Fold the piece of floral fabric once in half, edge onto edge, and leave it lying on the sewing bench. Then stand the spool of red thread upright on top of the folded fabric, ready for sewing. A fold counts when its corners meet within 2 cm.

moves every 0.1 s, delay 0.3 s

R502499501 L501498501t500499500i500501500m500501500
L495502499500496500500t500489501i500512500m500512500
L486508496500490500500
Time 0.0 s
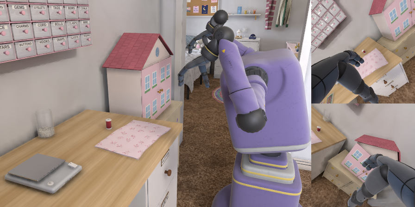C520 R557552605499600500408499538083t517489604i526592607m507592607e590532667 L534566491499600500592501462083t517511604i526408607m507408607e575585448

L478512494500485500500i500511500m500511500
L475514493499482500500t500494500i500504500m500504500
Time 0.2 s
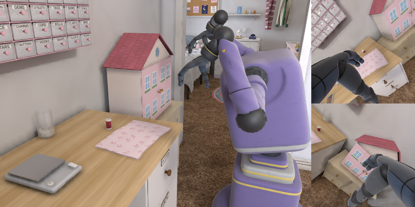C520 R557552605500600500408500538083t517489604i526592607m507592607e590532667 L533566491499600500593501462083t517510605i526409607m507409607e575584448

L474514492499482500500t500497500i500501500m500500499
L474514492500482501500t500489501i500506500m500503500
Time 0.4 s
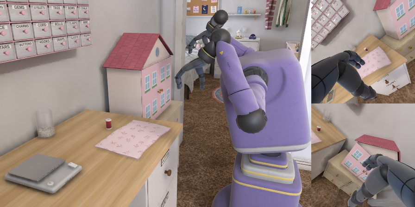C520 R557552605500600500408500538083t517489604i526592607m507592607e590533667 L529568490500600500596500471067t517501605i526419607m507419607e575585447

L474514493500482501500t500498500i500501500m500501500
L474514493499482500500t500491500i500506500m500503500
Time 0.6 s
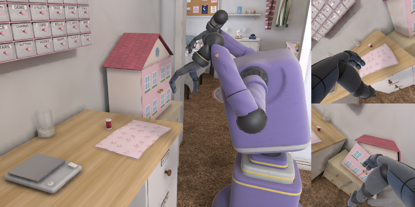C520 R557552605500600500408500538083t517489604i526592607m507592607e590533667 L523572489500600499599500484062t517499605i526421607m507421607e576585447

L474514493499482500500t500503500i500501500m500501500
L474514493500482501500
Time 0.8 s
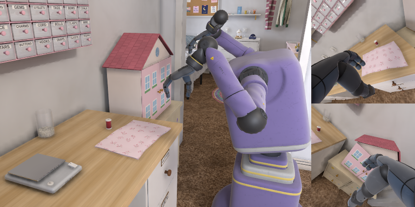C520 R557552605500600500408500538083t517489604i526592607m507592607e590533667 L517575487500600500600500498056t517494606i526423607m507423607e576585447

L475514493500482501500i500499500m500499500
L475514493499483501500
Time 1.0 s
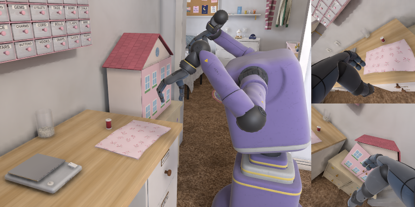C520 R557552605499600500408499538083t517489604i526592607m507592607e590533667 L511578485500600499599500512052t517491606i526424607m507424607e575584447

L474514492499482501500
L474513492500482501500
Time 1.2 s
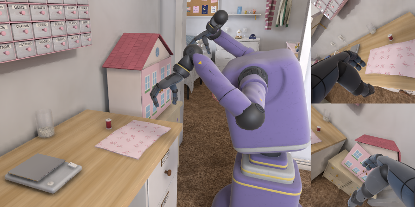C520 R557552605499600500408499538083t517489604i526592607m507592607e590533667 L506581484500600500598500522054t517494606i526424607m507424607e574582448

L474513493500482500500
L475513493499483500500
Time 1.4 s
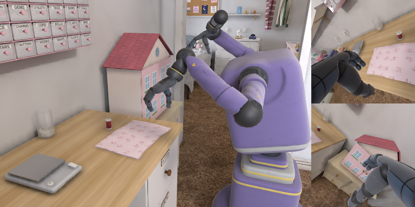C520 R557552605499600500408499538083t517489604i526592607m507592607e590532667 L499585482500600500593500537056t517496606i526424607m507424607e572580448

L475514493499482501500
L476515493500482501500
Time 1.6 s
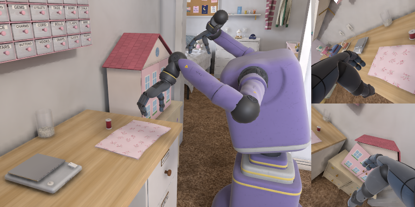C520 R557552605499600500408499538083t517489604i526592607m507592607e590532667 L493588481500600500587500550057t517496606i526424607m507424607e570576449

L478515493500483501500
L479515494499483501500
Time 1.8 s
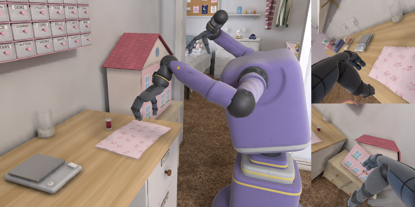C520 R557552605499600500408499538083t517489604i526592607m507592607e590532667 L487592479501600500579500561057t517496606i526424607m507424607e566572451

L478518494499484501500e477488516
L476523493500486501500e475492519
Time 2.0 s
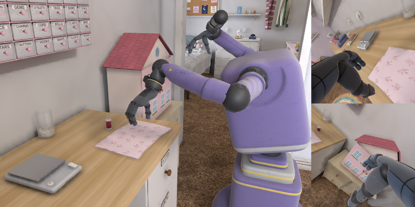C520 R557552605499600500408499538083t517489604i526592607m507592607e590532667 L481596478500600500570500571057t517496606i526424607m507424607e562568453

R501499500 L476528493500489501500
L479528494500492501500
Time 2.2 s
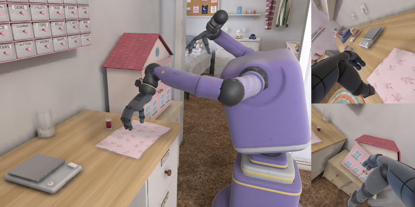C520 R557552605499600500408499538083t517489604i526592607m507592607e590532667 L476600477500600499560500580057t517496606i526424607m507424607e558564456

L484526495500495500500
L488521496499496500500
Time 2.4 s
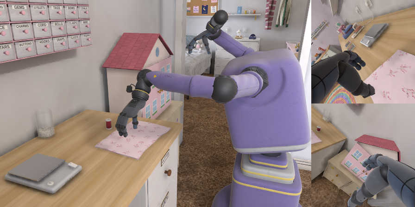C520 R557552605499600500408499538083t517489604i526592607m507592607e590533667 L470606475500600500552500585057t517496606i526424607m507424607e553562460

L493512498
L499504500500499501500
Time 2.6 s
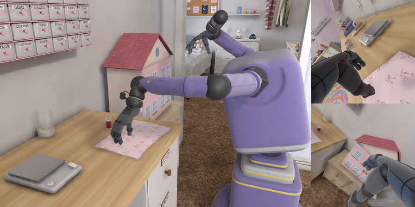C520 R557552605499600500408499538083t517489604i526592607m507592607e590532667 L465613474500600500547500588057t517496606i526424607m507424607e549562464

L502499500
hold
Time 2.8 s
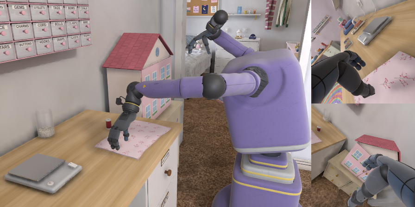C520 R557552605499600500408499538083t517489604i526592607m507592607e590532667 L463617473501600500545500589057t517496606i526424607m507424607e546562467

hold
hold
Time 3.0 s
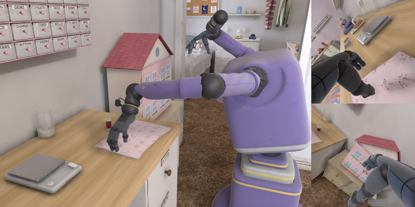C520 R557552605500600500408499538083t517489604i526592607m507592607e590532667 L463618473500600500545500590057t517496606i526424607m507424607e545562467

hold
L503496501
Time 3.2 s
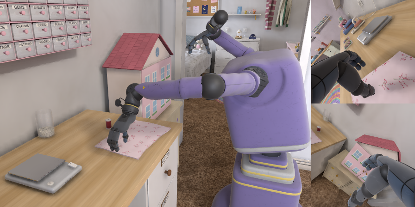C520 R557552605499600500408499538083t517489604i526592607m507592607e590532667 L463618473500600500545500589057t517496606i526424607m507424607e545562467

hold
hold
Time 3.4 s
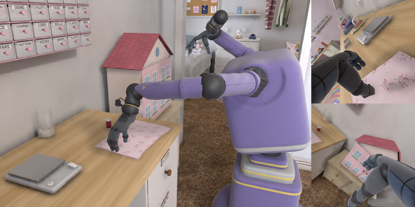C520 R557552605499600500408499538083t517489604i526592607m507592607e590532667 L463618473500600500545500589057t517496606i526424607m507424607e545562467

hold
L501498501
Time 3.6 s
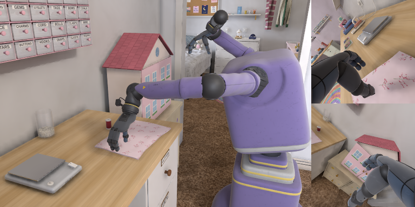C520 R557552605500600500408500538083t517489604i526592607m507592607e590532667 L463618473500600500545500589057t517496606i526424607m507424607e545562467

L500499502
L500500504
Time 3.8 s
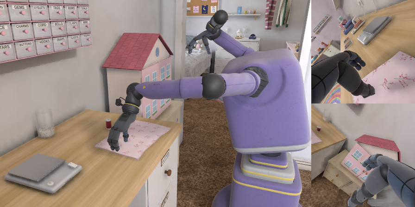C520 R557552605500600500408500538083t517489604i526592607m507592607e590532667 L463617473500600500545500589057t517496606i526424607m507424607e546562467

L499500504500501500500
L499500504
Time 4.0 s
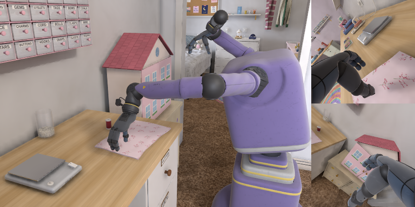C520 R557552605500600500408500538083t517489604i526592607m507592607e590532667 L463617473500600500545500589057t517496606i526424607m507424607e545562467

L499500504
L500500504
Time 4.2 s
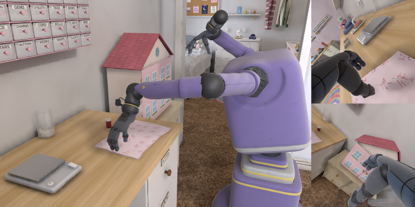C520 R557552605500600500408500538083t517489604i526592607m507592607e590532667 L462618474500600500545500589057t517496606i526424607m507424607e545562468

L500500504
L499500504500501500500
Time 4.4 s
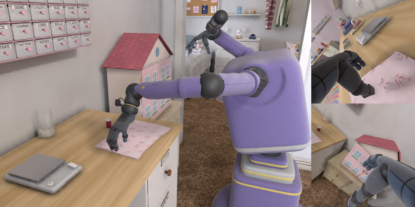C520 R557552605500600500408500538083t517489604i526592607m507592607e590532667 L462618475500600500545500589057t517496606i526424607m507424607e544562468

L499500504
L500501503
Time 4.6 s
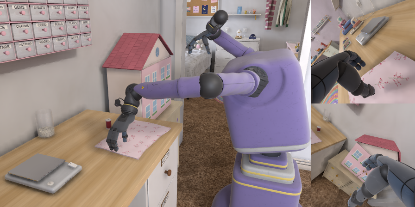C520 R557552605500600500408500538083t517489604i526592607m507592607e590532667 L462619476500600500545500589057t517496606i526424607m507424607e544562469

L501502502
L501503501
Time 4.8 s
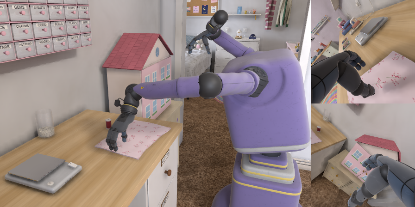C520 R557552605500600500408500538083t517489604i526592607m507592607e590532667 L461619476500600500546500589057t517496606i526424607m507424607e543562469

L501504500
L501504500
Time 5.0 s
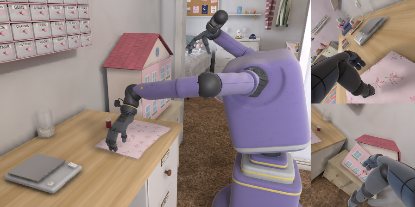C520 R557552605500600500408500538083t517489604i526592607m507592607e590532667 L461620477500600500546500589057t517496606i526424607m507424607e543562470

L502503500
L502503501
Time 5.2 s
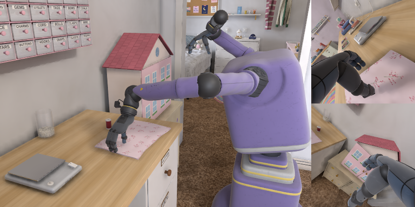C520 R557552605500600500408500538083t517489604i526592607m507592607e590532667 L461621477501600500546500589057t517496606i526424607m507424607e543562470

L502503500
L501504500
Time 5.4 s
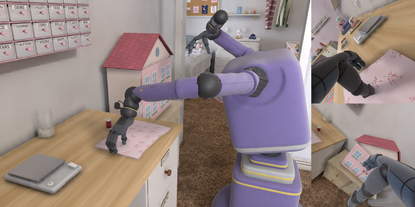C520 R557552605500600500408500538083t517489604i526592607m507592607e590532667 L461622477500600500546500589057t517496606i526424607m507424607e542562470

L501505500
L502498501
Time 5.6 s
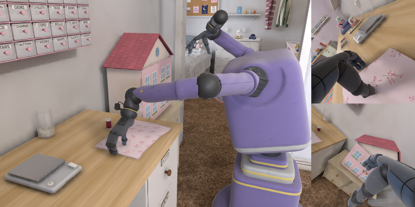C520 R557552605500600500408500538083t517489604i526592607m507592607e590532667 L461623477500600500546500589057t517496606i526424607m507424607e542563470

Lt501500500
hold
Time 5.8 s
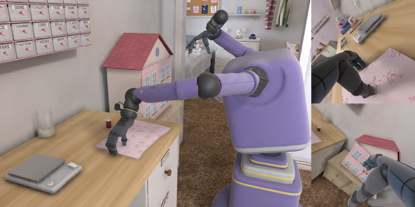C520 R557552605499600500408499538083t517489604i526592607m507592607e590532667 L461624477500600500546500589057t516496606i526424607m507424607e542563470

L502498500
hold
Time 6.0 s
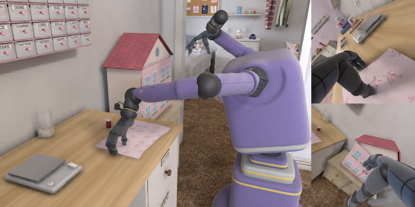C520 R557552605499600500408499538083t517489604i526592607m507592607e590533667 L461624477501600501546499589057t516496606i526424607m507424607e542563471

hold
Lt500496500i500505500m500505500
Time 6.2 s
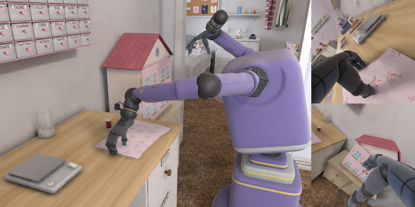C520 R557552605500600500408500538083t517489604i526592607m507592607e590533667 L461624477501600501546499589057t516496606i526424607m507424607e542563470

hold
Lt500496500i500505500m500505500
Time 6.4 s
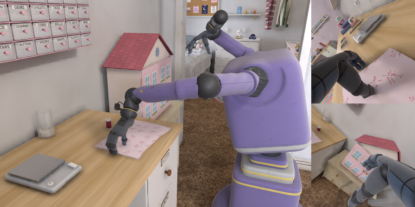C520 R557552605500600500408500538083t517489604i526592607m507592607e590533667 L461624477501600500546499589057t517496606i526424607m507424607e542563470

Lt500495500i500505500m500505500
Li500505500m500505500
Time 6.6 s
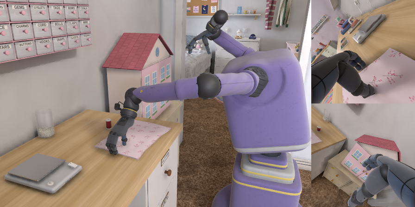C520 R557552605500600500408500538083t517489604i526592607m507592607e590532667 L461624477501600500546499589054t517495606i526426607m507426607e542563470

L501499500t500495500i500505500m500505500
L501500500t500495500i500505500m500505500
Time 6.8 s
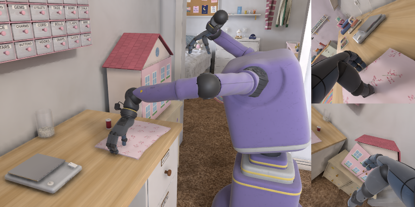C520 R557552605499600500408499538083t517489604i526592607m507592607e590532667 L461623477501600500546499589051t517494606i526428607m507428607e542563470

Li500505500m500505500
L502500501t501495500i500505500m500505500
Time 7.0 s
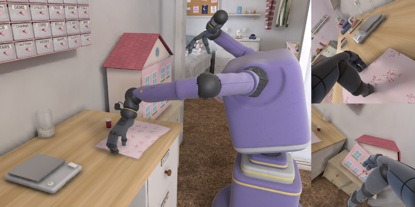C520 R557552605499600500408499538083t517489604i526592607m507592607e590532667 L461623477501600500546499589045t516492606i526432607m507432607e542563470

L502501500t501495500i500505500m500505500
Lt501495500i500505500m500505500
